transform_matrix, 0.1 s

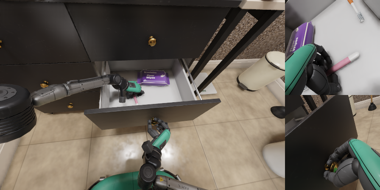R 436 -120 482, 85 14 -51, 16 -99 0, 18, tips 16 24 124, 21 51 124, 3 62 125, -12 54 121, -28 57 109. L 627 -46 379, 0 0 -100, -21 98 0, 15, tips 17 -26 107, 17 -67 107, 6 -44 74, -10 -40 66, -21 -39 59. Base. Head -8 30. Camera 300 -12 974, 49 -12 -86, -12 -99 7
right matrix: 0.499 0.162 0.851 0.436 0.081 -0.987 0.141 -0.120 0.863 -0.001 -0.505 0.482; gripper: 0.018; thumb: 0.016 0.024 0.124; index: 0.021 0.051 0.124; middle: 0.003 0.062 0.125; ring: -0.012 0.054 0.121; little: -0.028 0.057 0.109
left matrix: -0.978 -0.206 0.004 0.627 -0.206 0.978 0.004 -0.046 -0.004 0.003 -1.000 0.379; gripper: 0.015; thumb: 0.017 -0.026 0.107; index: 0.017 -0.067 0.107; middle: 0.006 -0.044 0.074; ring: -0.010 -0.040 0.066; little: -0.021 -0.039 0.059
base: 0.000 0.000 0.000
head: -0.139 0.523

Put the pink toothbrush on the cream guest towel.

right matrix: 0.504 0.160 0.849 0.435 0.081 -0.987 0.138 -0.122 0.860 0.000 -0.511 0.482; gripper: 0.003; thumb: 0.014 0.056 0.112; index: 0.021 0.049 0.123; middle: 0.004 0.051 0.118; ring: -0.011 0.050 0.119
left matrix: -0.978 -0.206 0.004 0.627 -0.206 0.978 0.006 -0.045 -0.005 0.005 -1.000 0.378; gripper: 0.011; thumb: 0.017 -0.030 0.107; index: 0.017 -0.064 0.108; middle: 0.006 -0.044 0.075
